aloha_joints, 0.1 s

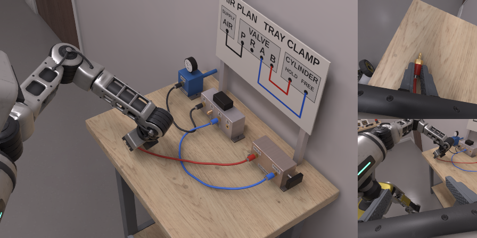R joints 59 33 -24 116 -58 89 -30, 312 -50 333, -31 84 -45, 93 37 5, 110. L joints 83 79 -108 100 -108 101 161, 283 512 16, -43 41 -81, 68 73 0, 14. Torso joints 413. Base. Camera 472 -478 1079, -4 72 -70, 100 5 0
[1.453, 1.382, -1.883, 1.752, -1.888, 1.755, 2.812, 0.12, 1.029, 0.569, -0.424, 2.023, -1.016, 1.549, -0.522, 1.00, 0.413, 0.000, 0.000, 0.000]

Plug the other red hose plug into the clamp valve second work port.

[1.453, 1.382, -1.883, 1.752, -1.888, 1.755, 2.812, 0.00, 1.029, 0.568, -0.425, 2.023, -1.016, 1.549, -0.522, 1.00, 0.413, 0.000, 0.000, 0.000]
